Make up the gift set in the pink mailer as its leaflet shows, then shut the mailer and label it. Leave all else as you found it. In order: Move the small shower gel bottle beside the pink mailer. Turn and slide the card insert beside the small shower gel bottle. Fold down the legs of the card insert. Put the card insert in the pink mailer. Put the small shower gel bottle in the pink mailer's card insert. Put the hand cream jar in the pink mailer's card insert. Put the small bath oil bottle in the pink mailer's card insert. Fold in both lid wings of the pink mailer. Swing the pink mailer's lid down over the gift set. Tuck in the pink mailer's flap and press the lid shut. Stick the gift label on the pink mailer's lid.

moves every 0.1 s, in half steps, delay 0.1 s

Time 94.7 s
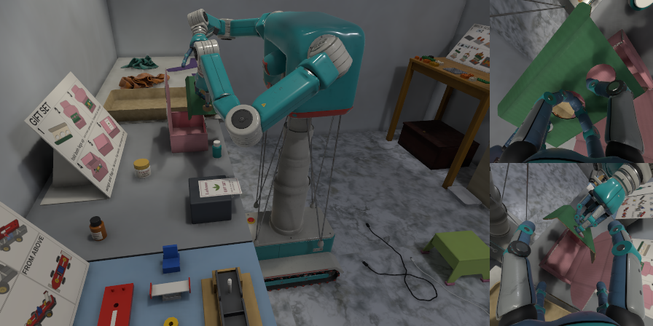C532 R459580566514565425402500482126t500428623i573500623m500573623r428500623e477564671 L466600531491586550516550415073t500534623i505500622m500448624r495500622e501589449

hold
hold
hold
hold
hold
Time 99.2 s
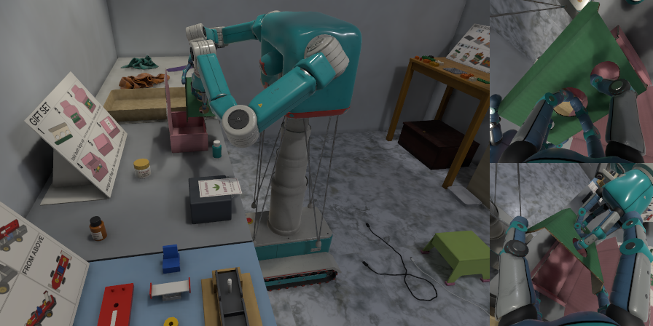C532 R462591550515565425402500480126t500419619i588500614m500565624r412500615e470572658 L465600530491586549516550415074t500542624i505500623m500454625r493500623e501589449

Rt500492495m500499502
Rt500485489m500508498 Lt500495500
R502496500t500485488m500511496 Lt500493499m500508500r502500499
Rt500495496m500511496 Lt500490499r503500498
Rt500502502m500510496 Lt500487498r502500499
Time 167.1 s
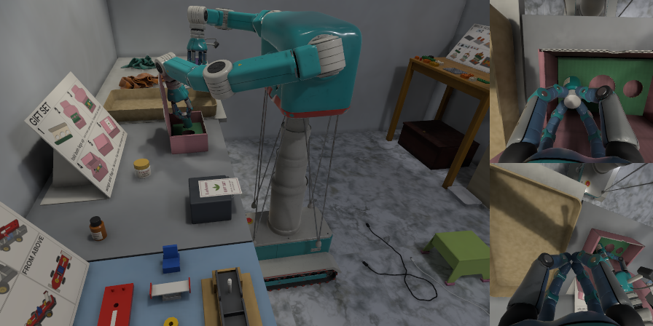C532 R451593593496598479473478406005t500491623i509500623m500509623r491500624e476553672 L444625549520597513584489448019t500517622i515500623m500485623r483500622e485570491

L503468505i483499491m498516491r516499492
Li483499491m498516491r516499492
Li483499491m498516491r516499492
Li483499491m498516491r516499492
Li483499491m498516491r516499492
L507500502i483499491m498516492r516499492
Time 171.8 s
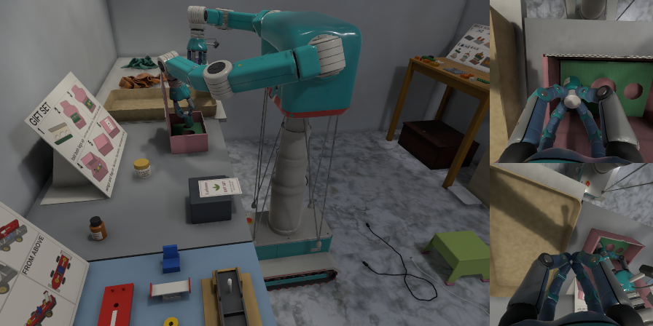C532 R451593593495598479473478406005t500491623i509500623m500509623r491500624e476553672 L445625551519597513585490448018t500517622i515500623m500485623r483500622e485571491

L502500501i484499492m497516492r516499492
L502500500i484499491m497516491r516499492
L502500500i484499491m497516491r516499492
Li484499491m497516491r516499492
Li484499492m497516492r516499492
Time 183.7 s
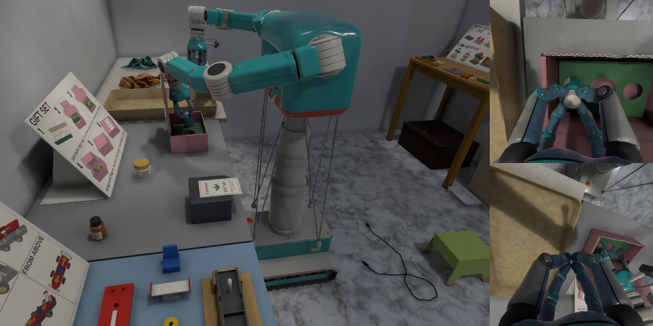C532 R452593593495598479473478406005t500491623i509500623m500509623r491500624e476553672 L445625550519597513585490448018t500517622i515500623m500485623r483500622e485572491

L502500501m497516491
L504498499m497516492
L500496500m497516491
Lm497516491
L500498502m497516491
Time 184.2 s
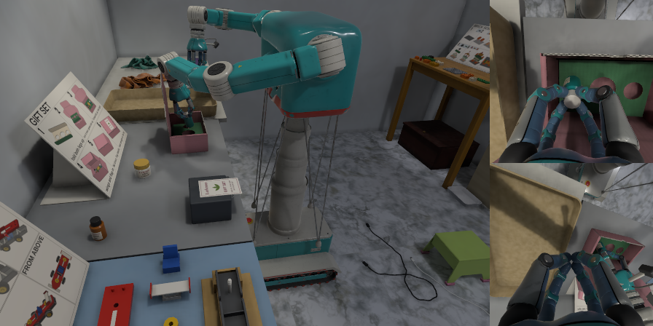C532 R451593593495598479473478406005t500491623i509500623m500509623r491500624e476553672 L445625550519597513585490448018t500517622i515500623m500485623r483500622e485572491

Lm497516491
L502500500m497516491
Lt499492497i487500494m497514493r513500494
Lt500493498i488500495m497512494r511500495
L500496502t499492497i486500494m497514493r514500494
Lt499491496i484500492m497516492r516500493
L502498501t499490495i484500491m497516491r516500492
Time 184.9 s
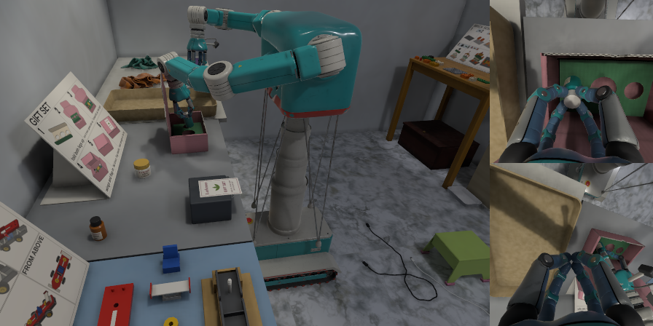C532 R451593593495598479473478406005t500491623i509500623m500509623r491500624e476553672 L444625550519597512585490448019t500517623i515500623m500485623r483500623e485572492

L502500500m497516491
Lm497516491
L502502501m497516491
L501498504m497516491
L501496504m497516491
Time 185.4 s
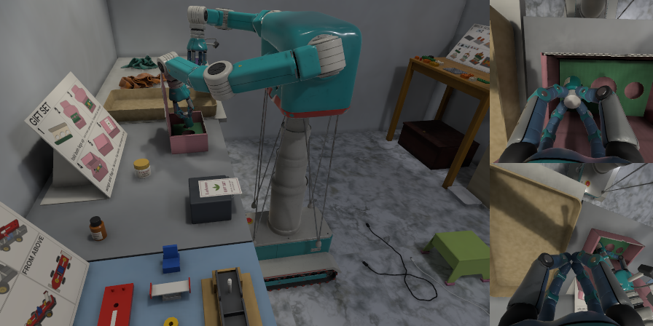C532 R452593593495598479473478406005t500491623i509500623m500509623r491500624e476553672 L444626550519597512585490448018t500517623i515500623m500485623r483500622e485572492

L502498501m497516491
L504498499m497516491
L504500499m497516491
Lm497516491
Lm497516491
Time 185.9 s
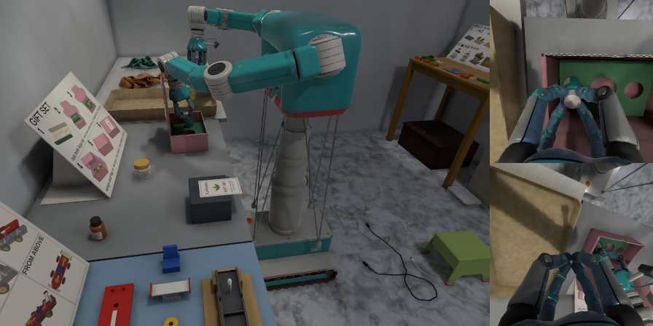C532 R452593593495598479473478406005t500491623i509500623m500509623r491500624e476553672 L445625551519597513585490448018t500517623i515500623m500485623r483500622e485572492

L500498502m497516491
Lm497516491
Lm497516492
Lm497516492
Lm497516492
Lm497516491
L502486501m497516491
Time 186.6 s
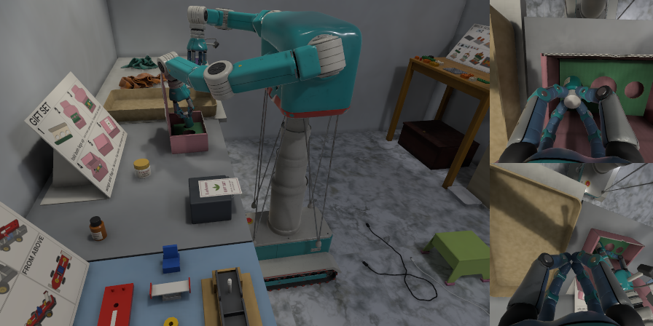C532 R452593593495598479473478406005t500491623i509500623m500509623r491500624e476553672 L445625551519597513585490448018t500517623i515500623m500485623r483500622e485572492

L506466500502502500500i484500492m497516491
L506464499m497516492
L504480499m497516492
L502492501m497516492
Lm497516491
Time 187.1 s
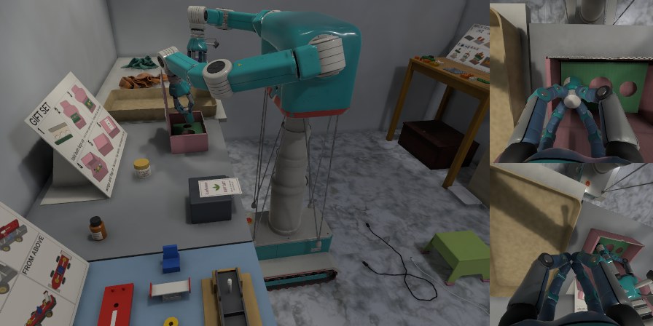C532 R451593593495598479473478406005t500491623i509500623m500509623r491500624e476553672 L445621551519597513584490447019t500517623i515500623m500485623r483500622e485570490

Lm497516491
L502496500499500502500m497516491
L502496500498500507500m497516492
L502498500496500507500m497516492
L500498500496500507500m497516492
L500496502494500510500m497516492
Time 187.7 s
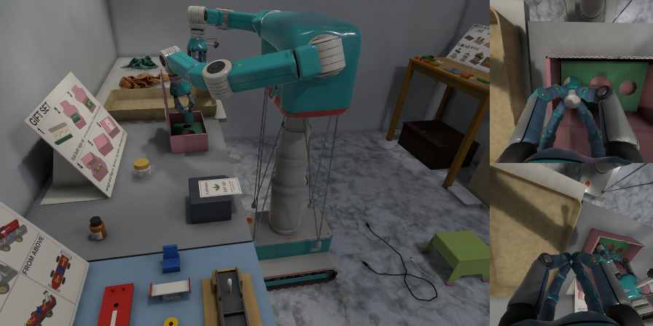C532 R451593593495598479473478406005t500491623i509500623m500509623r491500624e476553672 L445621550516598511584492447019t500517623i515500623m500485623r483500622e484570490

L502496501494500510500m497516491
L502498500496500509500m497516491
L502498500496500507500m497516491
L502498500494500508500m497516492
L502496501494500508500m497516492
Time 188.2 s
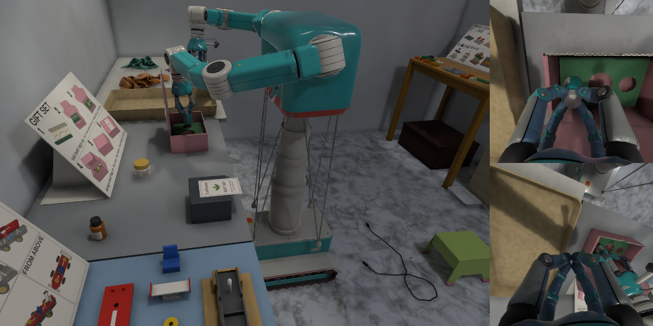C532 R451593593495598479473478406005t500491623i509500623m500509623r491500624e476553672 L445621550508600506585497447018t500517623i515500623m500485623r483500622e484570489

L502496501496500507500m497516492
L500496500496500509500m497516492
L500498500m497516491
L502496501499500502500m497516491
Lm497516491
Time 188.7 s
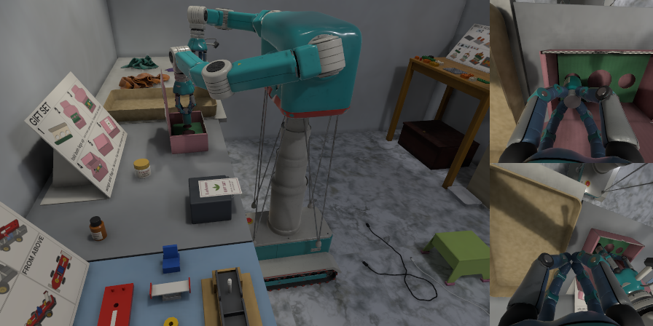C532 R451593593495598479473478406005t500491623i509500623m500509623r491500624e476553672 L445621551501600503585500447018t500517623i515500623m500485623r483500622e484570488

Lm497516492
Lm497516492
L502500500m497516492
L502508501m497516492
L502508501m497516492
Lm497516491
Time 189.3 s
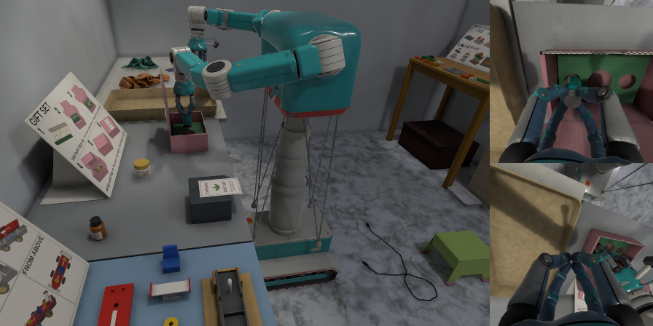C532 R451593593495598479473478406005t500491623i509500623m500509623r491500624e476553672 L445623551501600502585500447019t500517623i515500623m500485623r483500622e485571489

Lm497516491
Lm497516491
Lm497516492
L502500500m497516492
L502504500m497516492
L500506500m497516492
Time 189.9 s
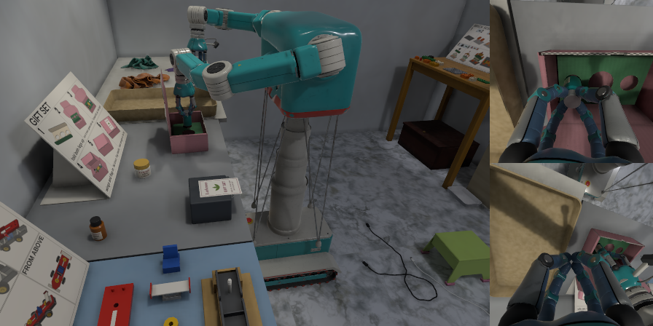C532 R451593593495598479473478406005t500491623i509500623m500509623r491500624e476553672 L445624551501600503585500447019t500517623i515500623m500485623r483500622e485571489

L500508502m497516491
L502508501m497516491
L502506500m497516491
L502506500t499491496i487500493m497513493r514500493
L502508500t500493497i489500495m497511495r511500495
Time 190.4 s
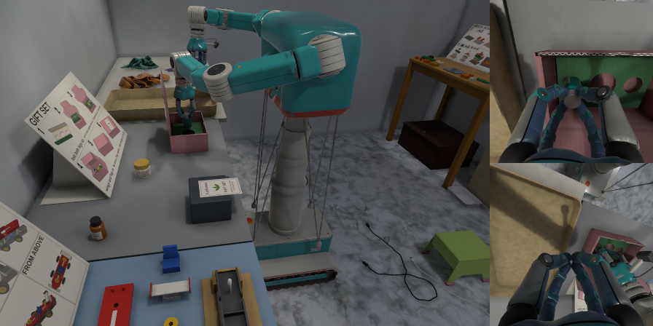C532 R451593593495598479473478406005t500491623i509500623m500509623r491500624e476553672 L445627551501600503585500447019t500517623i515500623m500485623r483500623e485572489

L502508500m497511495r512500495
L502508500m497511495
L502506501m497511494
L502506501m497511494r512500494
L502508500m497511494
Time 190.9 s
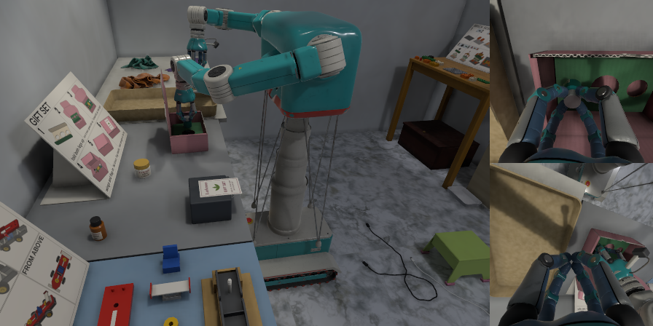C532 R451593593495598479473478406005t500491623i509500623m500509623r491500624e476553672 L445630551501600503585500447019t500518623i515500623m500485623r483500623e486574490

L502508500m497511495
L500504502m497511495
Lm497511495
L502498500t500492496i488500494m497512494r513500494
L502498500t500491495i486500493m497514493r514500493
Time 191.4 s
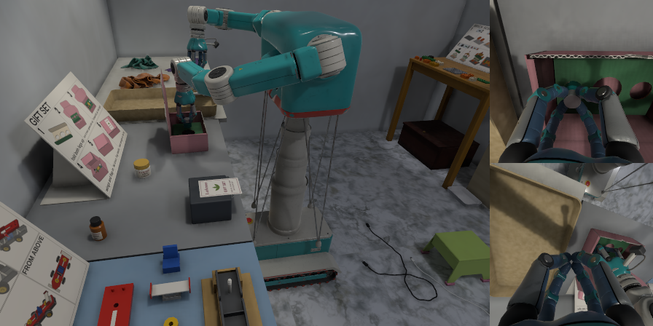C532 R452593593495598479473478406005t500491623i509500623m500509623r491500624e476553672 L445632551501600503585500447019t500517623i515500623m500485623r483500622e486575490

Lt500493497i489500495m497511495r511500495
Lt500497499i495500498m499505498r505500498
Lt500500501i501500500m500499500r500500501
Lt500502500i502500500m500498500r499500500
Lt500503500i503500500m500497500r497500500
Lt500504500i503500500m500497500r496500500
Lt500506500i508500500m500492500r493500500
hold
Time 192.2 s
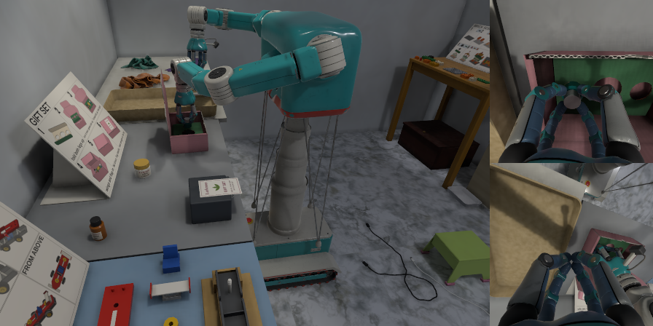C532 R451593593496598479473478406005t500491623i509500623m500509623r491500624e476553672 L445632551501600503585500447029t500523623i520500623m500480623r478500623e486575490

Lm500494500
hold
hold
hold
L504468501t500505500i505500500m500495500r495500500
L507440496t500513500i513500500m500487500r487500500
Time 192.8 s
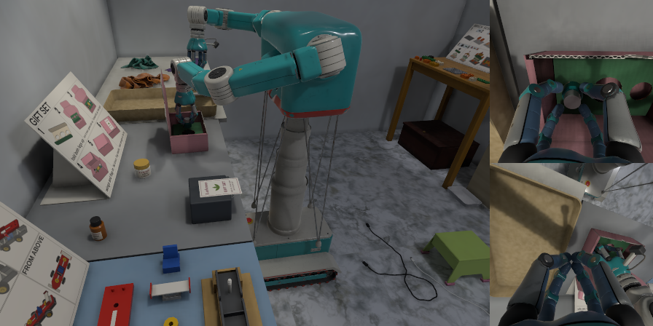C532 R451593593496598479473478406005t500491623i509500623m500509623r491500624e476553672 L445630551501600503585500447040t500527623i526500623m500473623r473500623e486574489

L516430473499500502500t500521500i521500500m500479500r479500500
L525438446499502502500t500520500i521500500m500479500r479500500e492480428
L533462419499504502500e502492402
L538486399499504504500
L542496390499504504500
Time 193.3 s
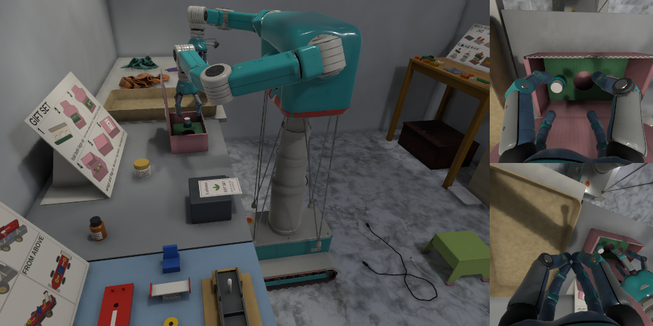C532 R451593593495598479473478406005t500491623i509500623m500509623r491500624e476553672 L451618538499600502584502446086t500550623i549500624m500451623r451500623e486571469

L542498390499504504500
L542498390499504502500
L540496391499504502500
L540496391499504504500
L542498390497504505500
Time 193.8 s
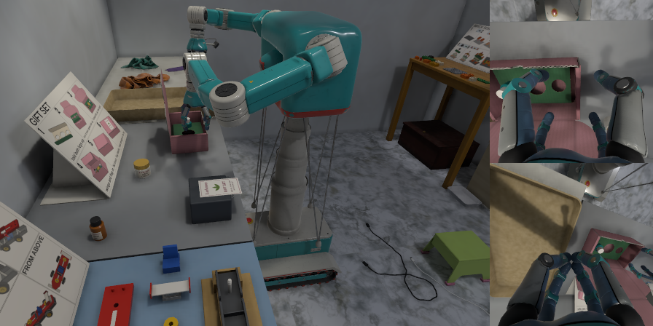C532 R451593593496598479473478406005t500491623i509500623m500509623r491500624e476553672 L463618505494600502582506442088t500551623i551500624m500449623r449500623e498573440

L540498391497504505500
L532496393499504504500
L495500408499504504500
L449504430497504505500
L412506454497504505500
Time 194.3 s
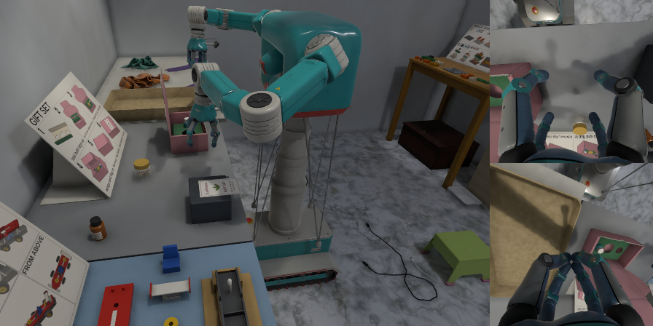C532 R452593593495598479473478406005t500491623i509500623m500509623r491500624e476553672 L464619480489599500579509439088t500551623i551500624m500449623r449500623e514569422

L392504474497504505500
L386504484499506504500
L387506486499504504500
L389506485498504507500
L395504486498504507500
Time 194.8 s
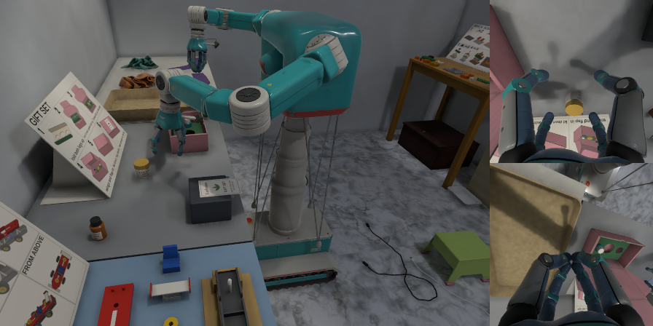C532 R452593593495598479473478406005t500491623i509500623m500509623r491500624e476553672 L434621474485599500576511436088t500551623i551500624m500449623r449500623e502569433

L415502491
L439502495499502504500
L468500496
L491496498
hold
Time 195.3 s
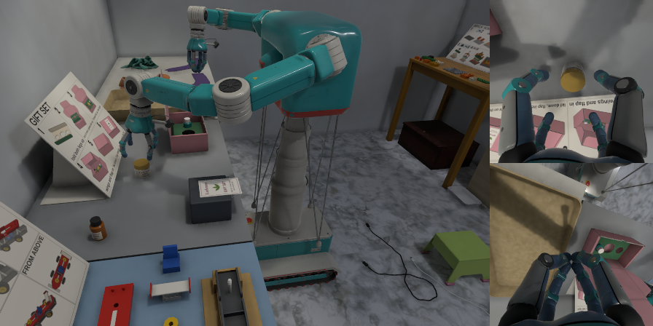C532 R451593593495598479473478406005t500491623i509500623m500509623r491500624e476553672 L420622472483599499575512434088t500551623i551500624m500449623r449500623e495568442

hold
hold
hold
L501524498t500495500i496500500m500505500r505500500e500506502
L501550498
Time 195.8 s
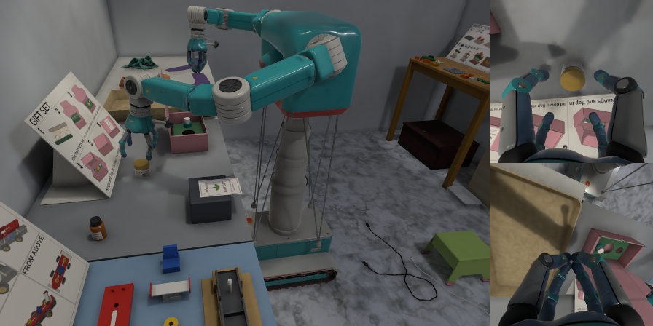C532 R451593593495598479473478406005t500491623i509500623m500509623r491500624e476553672 L420623472483598499575513435088t500551623i551500624m500449623r449500623e495569442

L502558500m500504500r504500500
L502548500t500497500i496500500m500505500r505500500
L502528500t500499500i499500500m500501500r501500500
L502508500
Lt500501500
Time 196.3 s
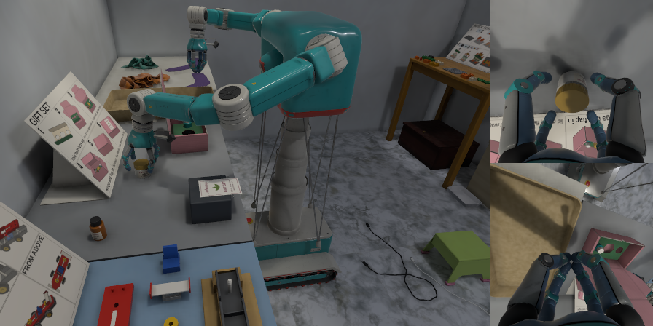C532 R451593593495598479473478406005t500491623i509500623m500509623r491500624e476553672 L420636471483599499575513435077t500546623i546500624m500455623r455500623e496574444

Lm500499500r499500500
Lt500496500i496500500m500504500r504500500
Lt500495500i495500500m500505500r505500500
Lt500495500m500505500r505500500
Lt500495500i495500500m500505500r505500500
Lt500495500i495500500m500505500r505500500
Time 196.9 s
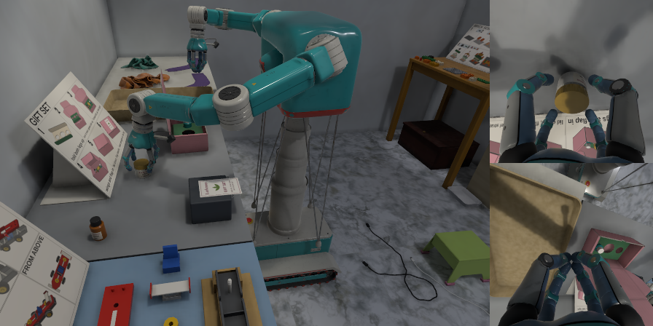C532 R451593593495598479473478406005t500491623i509500623m500509623r491500624e476553672 L420635471483599499575513435067t500540623i541500624m500460623r460500623e496574444

Lt500495500i495500500m500505500r505500500
Lt500495500i495500500m500505500r505500500
Lt500495500i494500500m500505500r505500500
Lt500495500i494500500m500505500r505500500
Lt500495500i494500500m500505500r505500500
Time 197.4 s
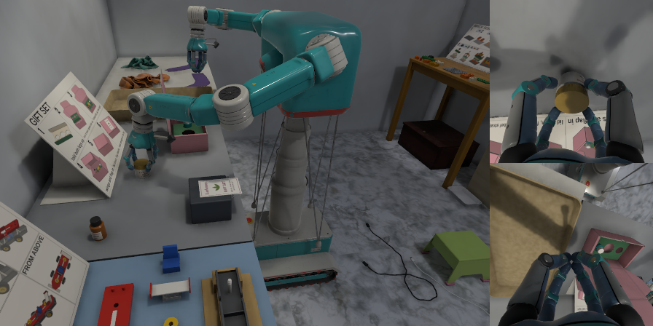C532 R451593593495598479473478406005t500491623i509500623m500509623r491500624e476553672 L420635471483599499575513435051t500532623i533500624m500467623r467500623e496574444

Lt500495500i494500500m500505500r505500500
Lt500494500i494500500m500505500r505500500
Lt500499500i494500500m500502500r505500500
Lt500497499i494500498m500505499r505500499
Lt500492497i488500495m500512496r511500496
Lt500487495i482500492m500518493r517500493
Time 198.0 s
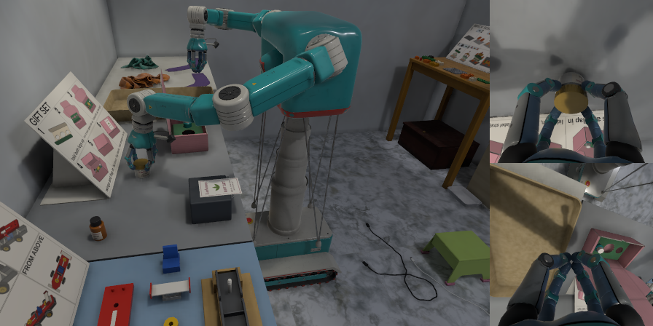C532 R451593593495598479473478406005t500491623i509500623m500509623r491500624e476553672 L420635471483599499575513435044t500528623i528500624m500471623r471500623e496574444

Lr517500493
hold
hold
L500486500
L502474500
L506458500
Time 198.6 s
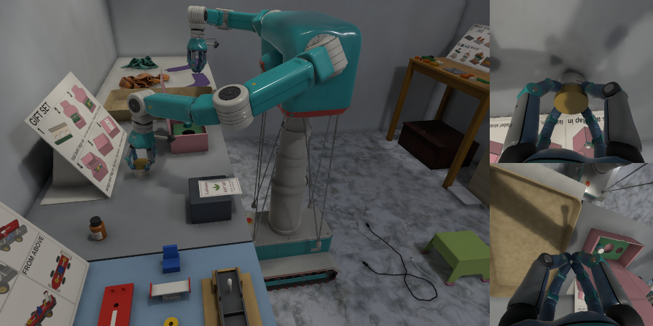C532 R451593593496598479473478406005t500491623i509500623m500509623r491500624e476553672 L420634471483599499575513435043t500528623i528500623m500472623r472500623e496573444

L515446502
L542440510500498500500
L569440513500496500500
L588442514500496500500
L595442517500496500500e539476444
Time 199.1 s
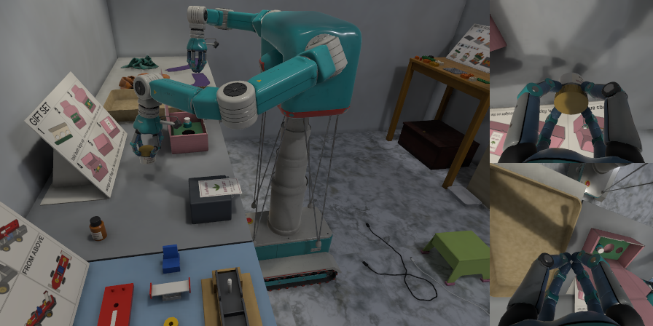C532 R451593593496598479473478406005t500491623i509500623m500509623r491500624e476553672 L433619474482598499576513436043t500528623i528500623m500472623r472500623e502568433

L598444518500496500500
L596444521500496498500
L589448533501494498500
L576454549501494498500
L542476576500496498500
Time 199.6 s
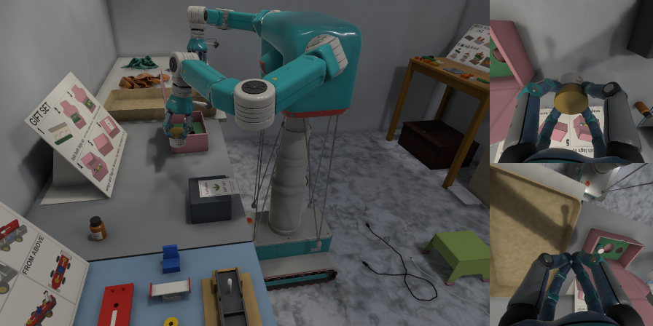C532 R452593593496598479473478406005t500491623i509500623m500509623r491500624e476553672 L455607480482598498578513439043t500528623i528500623m500472623r472500623e509563424

L505498600500496500500
L487508611500496500500
L485510609500496500500
L485510609502496500500
L485510609502496500500
